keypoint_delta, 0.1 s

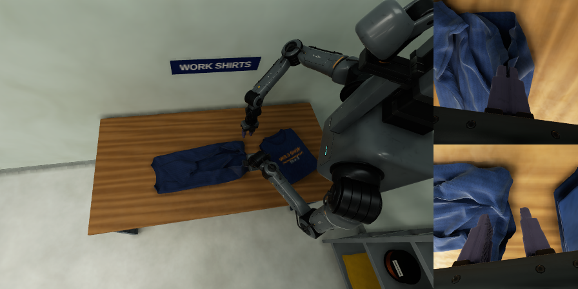R 279 1108 626, 3 99 -14, 95 2 32, 39. L 273 1135 434, -7 97 23, 19 24 -95, 2. Base. Camera 1271, 7 89 44, 100 -8 0

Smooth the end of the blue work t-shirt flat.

R501500500 L500500500501498506503500497 B500500500
